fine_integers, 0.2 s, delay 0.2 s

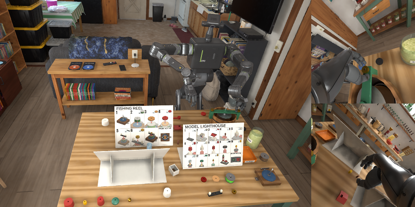R 521 -254 283, 14 1 -99, 98 10 14, 41, tips 15 19 124, 24 75 125, 6 75 125, -10 40 66, -21 40 59. L 531 139 210, -1 2 -100, 34 -94 -2, 33, tips 15 -23 125, 24 -70 126, 6 -71 125, -10 -40 66, -21 -39 59. Base. Camera 1709 -743 1161, -80 15 -58, 14 99 6
52113,-25421,28291,20324,22586,1603,4113,1510,1884,12420,2386,7494,12513,642,7498,12544,-974,4003,6589,-2109,3951,5933,53107,13901,20953,-30761,-5429,72,3269,1507,-2288,12464,2369,-7036,12561,615,-7078,12550,-1008,-4012,6585,-2133,-3896,5946,0,0,0

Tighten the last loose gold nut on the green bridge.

52130,-25458,28279,20334,22582,1607,4129,1525,1869,12420,2387,7477,12510,601,7542,12573,-980,4001,6593,-2084,3954,5944,53131,13912,20965,-30794,-5291,38,2033,1507,-2888,12464,2369,-6436,12561,615,-6578,12550,-1011,-4013,6549,-2114,-3898,6006,1,7,5
